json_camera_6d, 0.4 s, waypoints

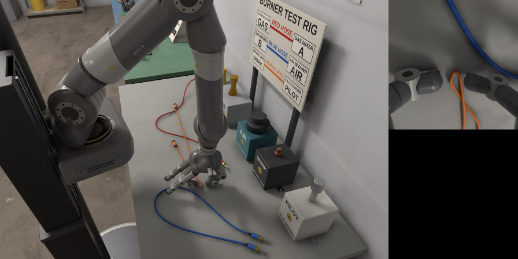R 28 202 1000, -8 78 62, -99 2 -15, 23, tips 0 -24 157, 30 123 158, 0 22 160, -30 124 158. Base. Camera 804, -2 -77 -64
{"arm": {"position": [0.028, 0.202, 1.000], "rotation": [0.134, 0.625, -0.769, -0.988, 0.024, -0.153], "gripper": 0.023, "thumb": [0.000, -0.024, 0.157], "index": [0.030, 0.123, 0.158], "middle": [0.000, 0.022, 0.160], "ring": [-0.030, 0.124, 0.158]}, "base": [0.000, 0.000, 0.000]}

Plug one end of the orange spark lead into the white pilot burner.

{"arm": {"position": [0.029, 0.199, 0.996], "rotation": [0.134, 0.625, -0.769, -0.988, 0.024, -0.153], "gripper": 0.022, "thumb": [0.000, -0.024, 0.158], "index": [0.030, 0.125, 0.157], "middle": [0.000, 0.022, 0.160], "ring": [-0.030, 0.125, 0.157]}, "base": [0.000, 0.000, 0.000]}
